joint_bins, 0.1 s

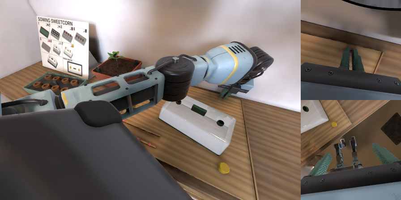R joints 137 32 -59 120 -57 115 -81, 339 -137 271, 0 0 -100, 0 -100 0, 110. L joints 120 -6 -87 24 -104 82 -127, 725 76 23, 19 8 -98, 39 -92 0, 8. Torso joints 331. Base. Head 46 48. Camera 194 57 410, 47 48 -74, 72 -70 0

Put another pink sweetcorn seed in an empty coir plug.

128 128 128 128 128 128 128 255 128 128 128 128 128 128 128 17 128 128 128 128 128 128
